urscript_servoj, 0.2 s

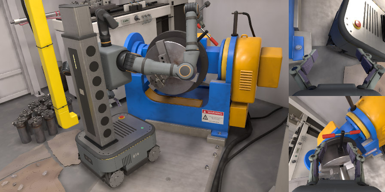R joints 61 63 107 88 -91 -127, 511 -296 918, 79 40 -47, 0 -77 -64, 61. L joints -43 58 102 105 -64 98, 209 280 256, -10 -75 -65, -87 -24 42, 106. Torso joints 232. Camera -794 -1306 1267, 57 69 -45, 74 -67 -8
servoj([1.0566, 1.0996, 1.8714, 1.5306, -1.5963, -2.2244]) # right
rq_move(107) # right
servoj([-0.7525, 1.0101, 1.7772, 1.8355, -1.1100, 1.7091]) # left
rq_move(0) # left
set_torso([0.232])

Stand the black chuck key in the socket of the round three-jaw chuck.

halt
